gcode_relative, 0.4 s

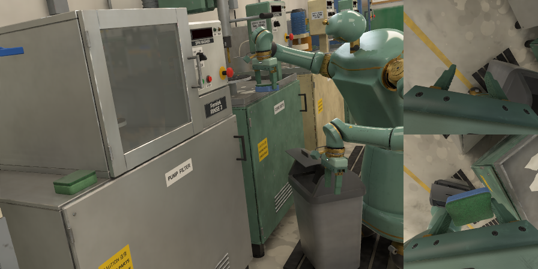R 544 -158 868, -3 -8 -100, 35 -93 7, 83. L 513 271 524, 12 -2 -99, -12 -99 0, 65. Camera 1253 1490 1117, -22 -95 -24, -96 26 -14

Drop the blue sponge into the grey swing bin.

T1 G91 G1 X-29.4 Y85.2 Z-31.1 A1.4 B-1.3 C-11.7 S82.0
